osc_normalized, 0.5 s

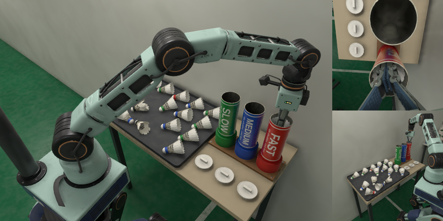R 481 -452 206, 0 0 -100, 99 17 0, 0. Camera -214 -517 845, 60 46 -66, 56 -82 -6

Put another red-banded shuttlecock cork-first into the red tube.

[0.000, 0.000, -0.020, 0.000, 0.000, 0.000, 0.98]
